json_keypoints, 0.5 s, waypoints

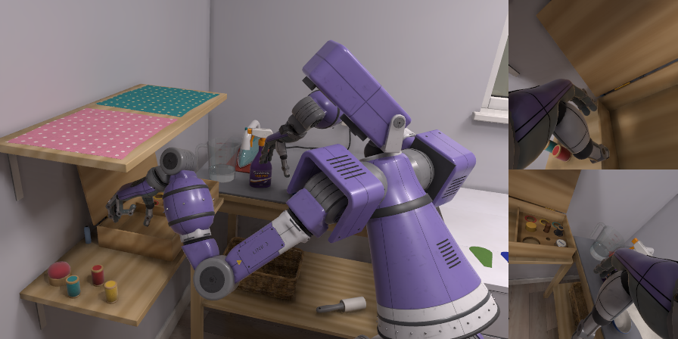R 413 76 183, 0 0 -100, 100 0 0, 96, tips 15 -12 123, 21 106 124, 4 106 125, -13 107 122. L 463 511 102, 9 10 -99, -60 -79 -14, 62, tips 15 -8 125, 24 -85 125, 7 -86 125, -10 -40 66. Base. Camera -486 836 676, 73 -56 -40, -58 -81 6
{"right": {"points": [413.2, 75.5, 303.1, 355.2, 75.6, 183.1, 471.2, 75.6, 183.1], "thumb": [14.9, -11.9, 123.1], "index": [21.1, 105.6, 124.2], "middle": [3.9, 106.2, 125.3], "ring": [-12.6, 106.7, 121.6]}, "left": {"points": [451.8, 498.4, 220.6, 437.9, 478.1, 96.2, 487.2, 543.1, 107.3], "thumb": [14.8, -8.1, 124.5], "index": [23.5, -85.4, 125.4], "middle": [6.6, -85.6, 124.9], "ring": [-9.9, -40.1, 65.7]}, "base": [0.0, 0.0, 0.000]}

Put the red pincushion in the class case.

{"right": {"points": [413.3, 75.5, 303.1, 355.3, 75.6, 183.1, 471.3, 75.5, 183.1]}, "left": {"points": [443.4, 699.2, 191.9, 439.9, 657.9, 71.9, 446.1, 740.3, 71.8], "thumb": [14.9, -7.9, 124.5], "index": [23.5, -85.6, 125.4], "middle": [6.6, -85.8, 125.0], "ring": [-10.5, -40.5, 65.3]}, "base": [0.1, -0.1, 0.000]}
